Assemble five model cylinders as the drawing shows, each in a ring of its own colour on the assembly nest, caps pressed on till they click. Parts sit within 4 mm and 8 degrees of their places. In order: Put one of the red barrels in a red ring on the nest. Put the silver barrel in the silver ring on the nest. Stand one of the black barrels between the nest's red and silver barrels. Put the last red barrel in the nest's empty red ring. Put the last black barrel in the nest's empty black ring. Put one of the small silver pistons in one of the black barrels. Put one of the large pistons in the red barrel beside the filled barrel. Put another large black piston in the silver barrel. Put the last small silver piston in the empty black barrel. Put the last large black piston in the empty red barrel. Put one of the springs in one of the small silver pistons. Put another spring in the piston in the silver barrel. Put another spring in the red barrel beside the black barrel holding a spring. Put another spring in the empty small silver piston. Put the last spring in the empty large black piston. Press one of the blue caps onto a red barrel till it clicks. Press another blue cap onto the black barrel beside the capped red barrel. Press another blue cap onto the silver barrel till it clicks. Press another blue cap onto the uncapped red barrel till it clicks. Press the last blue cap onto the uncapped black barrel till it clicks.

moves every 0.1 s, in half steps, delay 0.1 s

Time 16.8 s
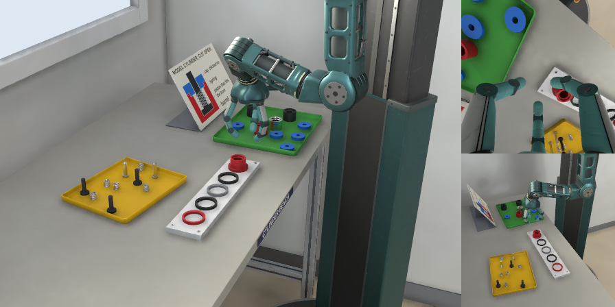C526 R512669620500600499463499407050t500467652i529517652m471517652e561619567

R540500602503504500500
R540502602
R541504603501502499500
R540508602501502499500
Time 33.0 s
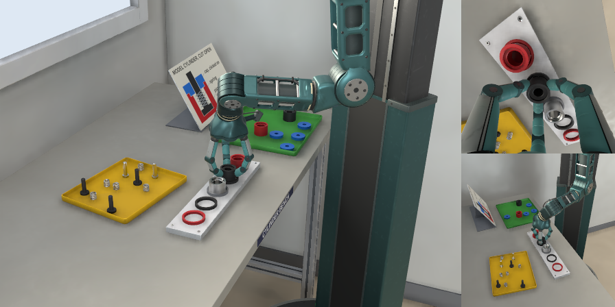C526 R498680585500600500513500401033t500475652i522513652m478513651e566619573

hold
R500500500
Rt500509496i488493495m511493495
Rt500503499i496498499m504498499
R500498500t500499500i501500500m499500500
Rt500499500
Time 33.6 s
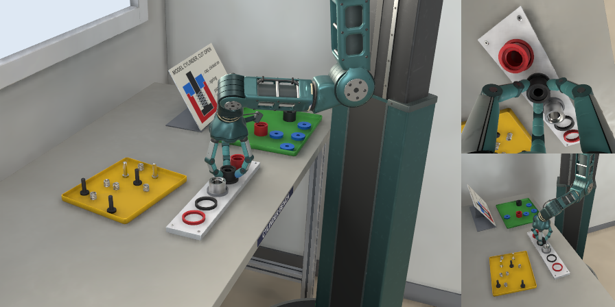C526 R498680585500600500513500401034t500475652i522513652m478513652e566619573

Rt500498500i501501500m499501500
Rt500498500i502501500m498501500
Rt500494500i505503500m495503500
hold
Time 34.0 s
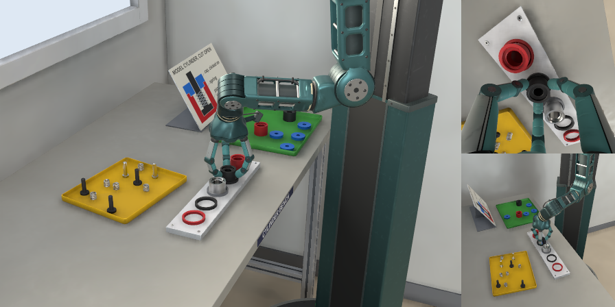C526 R498680585500600500513500401039t500473652i524514652m476514652e566619573

hold
R500474500t500498500
R501452504
R507452524
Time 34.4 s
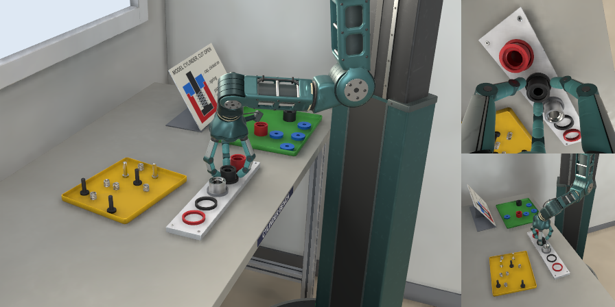C526 R498678585500600500513500401049t500467652i528516652m472516652e566619573

R514466548
R521476575
R529482593
R533488603
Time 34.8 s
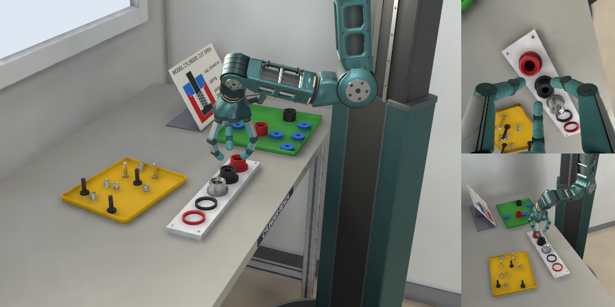C526 R501670594500600499513499401050t500467652i529516652m472516652e569618571

R533492609
R532496610
R533500612
R534504610
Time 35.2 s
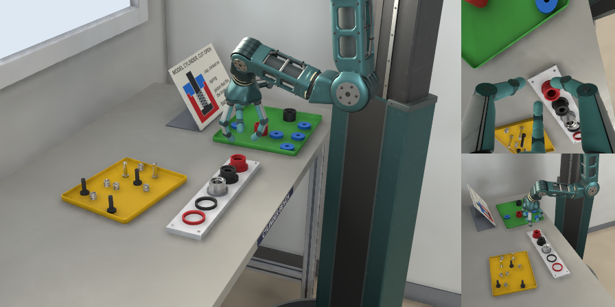C526 R508668616500600499513499401050t500467652i529516652m472516652e566618564

R534508610
R532510610
R531512607
R529516599
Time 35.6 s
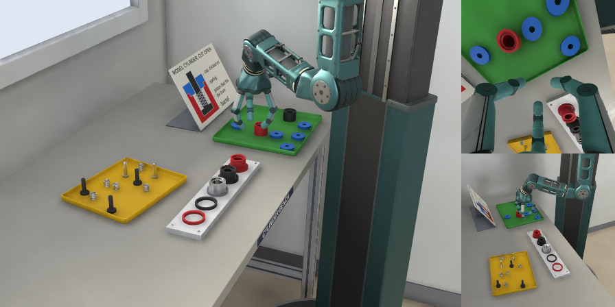C526 R515669639500600499513499401050t500467652i529516652m472516652e556619568

R526520585
R519522564
R513520541
R506512520
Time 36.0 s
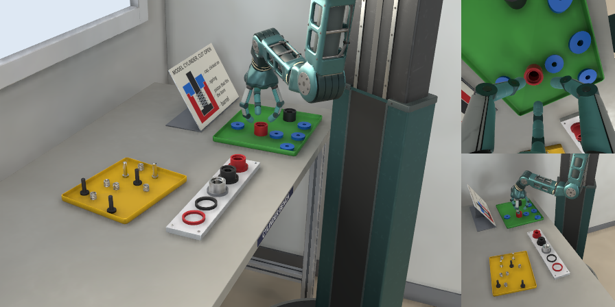C526 R521673656500600499513499401050t500467652i529516652m472516652e550619579

hold
hold
hold
R499516499
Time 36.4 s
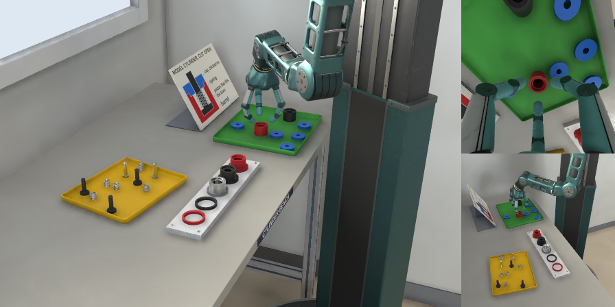C526 R521675659500600500513500401050t500467652i529516652m472516652e549619581

R500530500
R501532499
R500524500
R500514500
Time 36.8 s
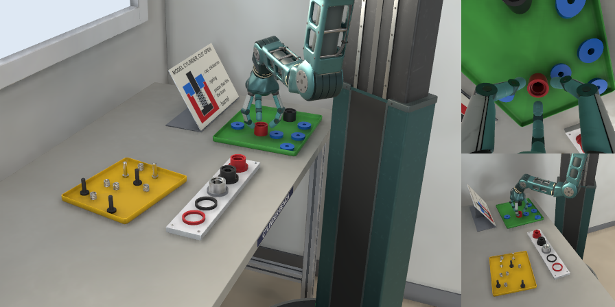C526 R521679659500600499513500401050t500467652i529516652m472516652e549619581

hold
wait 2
Rt500504500i496498500m504498500
R500502500
Rt500504500i496498500
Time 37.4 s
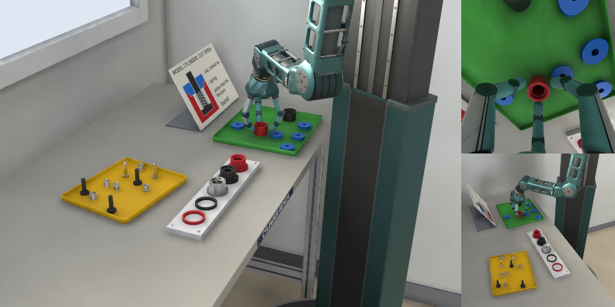C526 R521681659500600500513500401049t500467652i528516652m472516652e549619581

Rt500504500i496498500m504498500
Rt500504500i496498500
Rt500504500i496498500m504498500
Rt500502500i499500500m504498500
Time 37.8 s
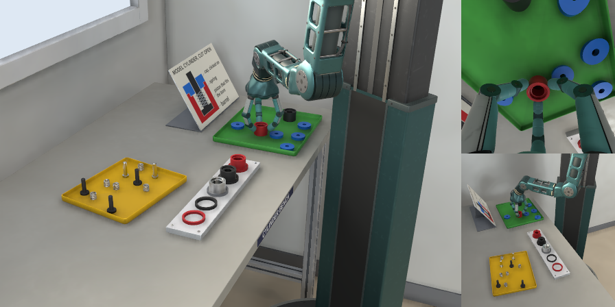C526 R521682659500600500513500401038t500473652i523513653m477514652e549619581

Rt500503499i496497498m504498499
Rt500508497i489494495m510494496
Rt500509496i487493494m511494494
R501498499m511494495
R501480499
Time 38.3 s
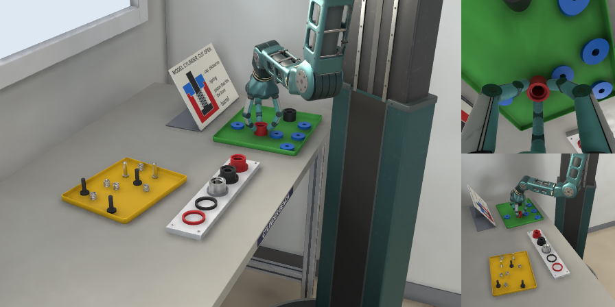C526 R521682659500600500513500401035t500474652i522513652m478513652e549619581

R499462496t500508497i489494496
R490458476501498499500
R483466449500496500500
R474470424500494500500i488493495m511494495
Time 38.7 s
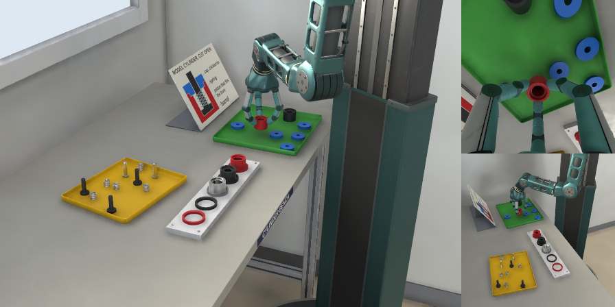C526 R521676657500600500513500401034t500475652i522513652m478513652e550619579

R469470407500494500500t500510496i486492494m513493494
R464474397500494500500t500511496i485491493m514492494
R463476393499494501500t500512495m515491493
R463478393497492500500
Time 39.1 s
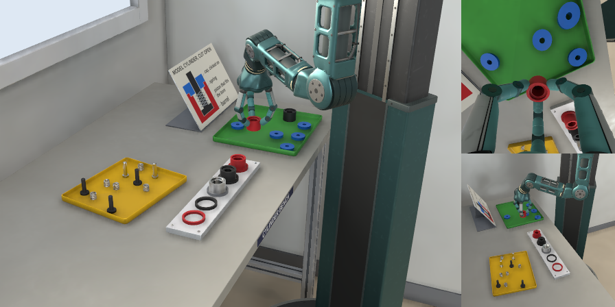C526 R514669639500600501518501402034t500475652i522513652m478513652e556619568

R463480393497492500500
R463484393497492500500
R463486390497492500500
R461492388499494501500
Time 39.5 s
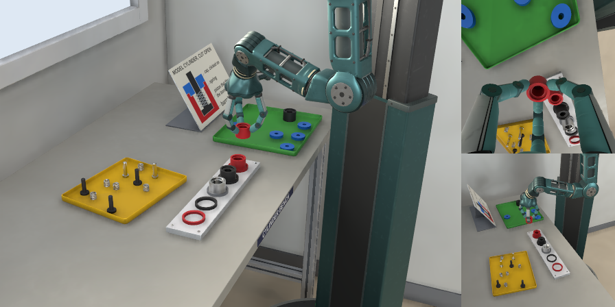C526 R506665617500600501523501403034t500475652i522513652m478512652e566618564

R460498390499494501500
R460502390497492500500
R460502390497492500500
R459504388497492500500
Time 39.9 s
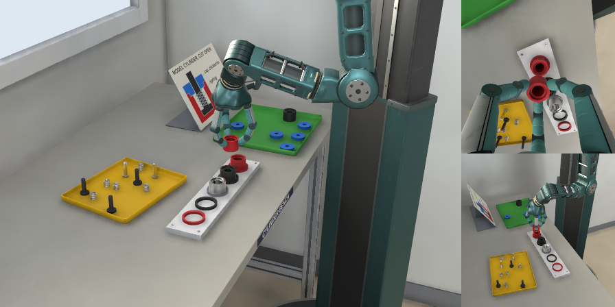C526 R499664594500600501528501404034t500475652i522513652m478512652e568618571

R459504388497492500500
R460506387497492500500
R460508387497494500500
R460514390497494497500
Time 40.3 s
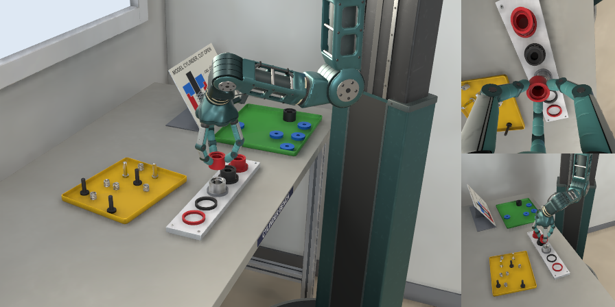C526 R490665571499600501533501406034t500475652i522513652m478512652e558619574

R461522391497492497500
R466528401497492500500
R470528414
R477526435497496500500
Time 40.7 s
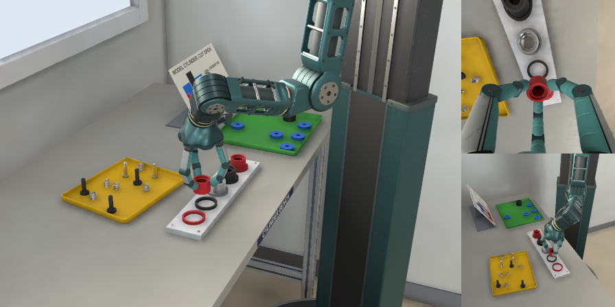C526 R483669549500600501538501408034t500475652i522513652m478512652e545619567

R486522458
R494514480
R497504494500500500500t500509497i487492494m512493495
Rt500507498i489493496m510494496
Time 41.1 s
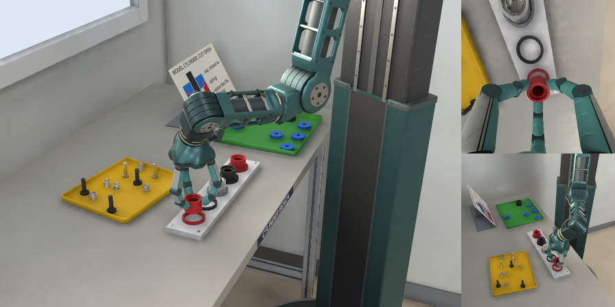C526 R479674539500600500540500408034t500475652i522513652m478512652e539618562

hold
R500502500t500508497i489493495
R500514500i489493495
R500524500
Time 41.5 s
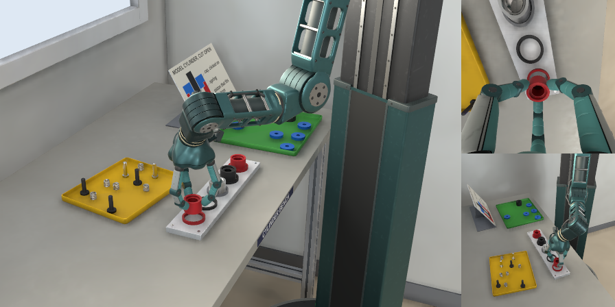C526 R479674539500600500540500408034t500474652i522513652m478513652e539618562

R501528501
R500522500
R500514500
hold
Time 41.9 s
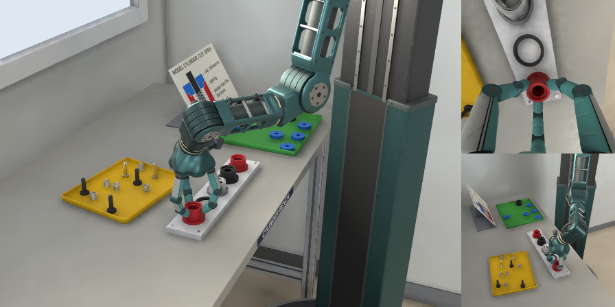C526 R479679539500600500540500408034t500475652i522513652m478513652e539618562

R500500500
Rt500509497i488492494m512493495
Rt500507498i491494496m509495496
Rt500502499i497498499m503498499
R500498500t500499500i501500500m499500500
Rt500499500i501501500m499501500
Rt500498500i502501500m498501500
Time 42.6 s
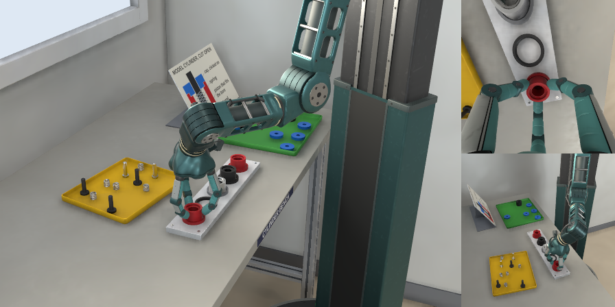C526 R479679539500600500540500408036t500474652i523513652m477513652e539618562

Rt500498500i502501500m498501500
Rt500495500i505503500m496502500
Rm496502500
Rt500496500m496502500
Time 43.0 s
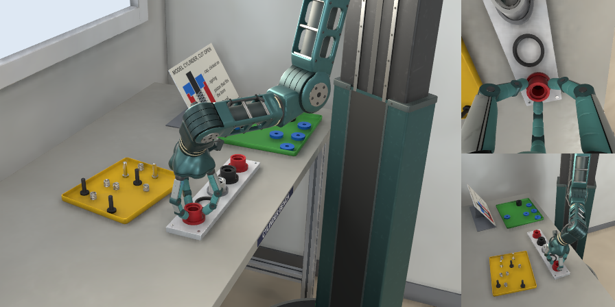C526 R479679539500600500540500408042t500471652i525515653m475514652e539618562

R500496500
R500478500
R501460504
R510460524500502500500
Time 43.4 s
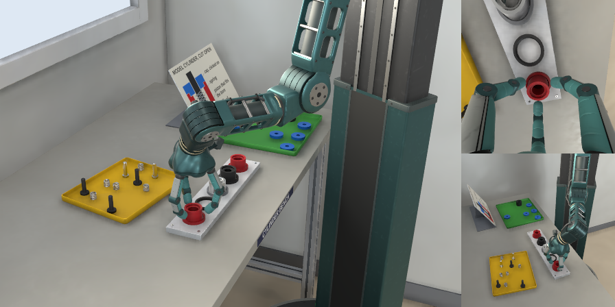C526 R479677539500600500540500408050t500467652i529517653m471516652e539618562

R521472549500504500500
R533482575500508500500
R540488590500510500500
R544490600500512500500
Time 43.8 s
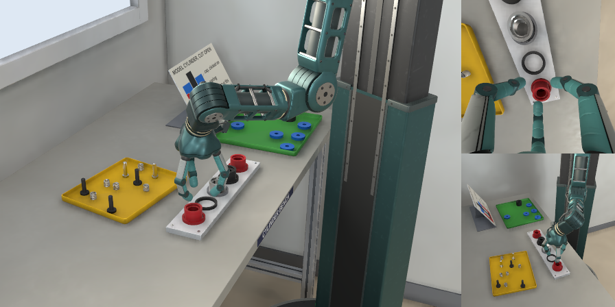C526 R483671548500600500537500407050t500467652i529517653m471517652e545619567

R546492602500512500500
R546494602501510499500
R546496602503510500500
R544496603503512500500
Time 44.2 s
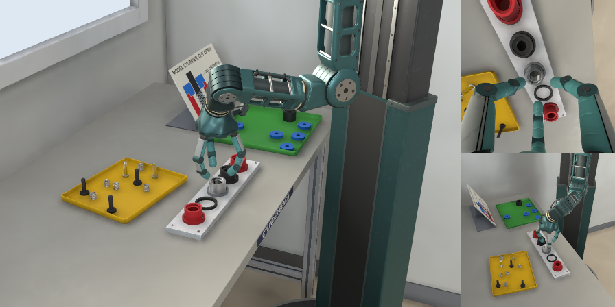C526 R493669569500600499529499404050t500467652i529517653m471517652e559619574

R544496603501512501500
R544498603501512501500
R544498603503510500500
R544498603503510500500
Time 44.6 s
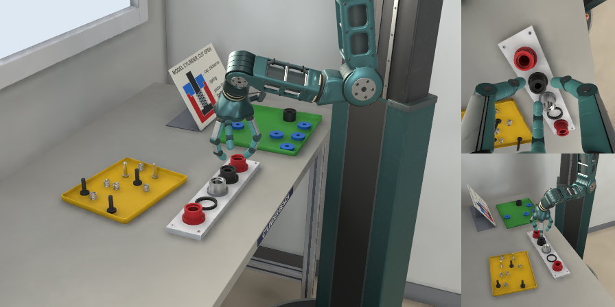C526 R502668591500600499521499402050t500467652i529517653m471517652e572617572

R544500603503512500500
R544502603503512500500
R543502605503512500500
R543502607503512500500
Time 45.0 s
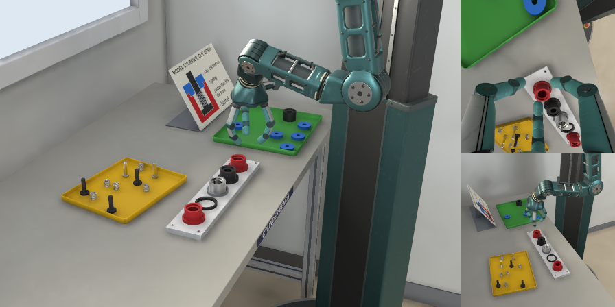C526 R512668612500600499513499401050t500467652i529517653m471517652e571617562

R543504607501510499500
R544504606501510499500
R544506606503512500500
R544506606503512500500
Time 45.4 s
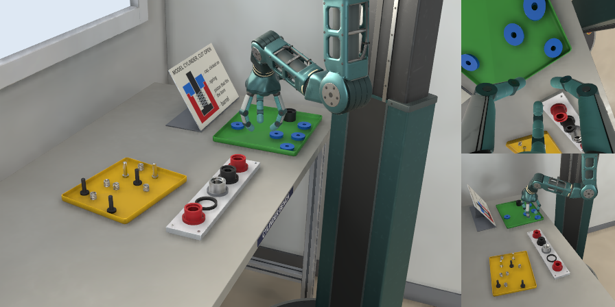C526 R521668633500600499505499400050t500467652i529517653m471517652e560619562

R544506606501510499500
R543506607501510499500
R543508605501512499500
R543508605501512499500
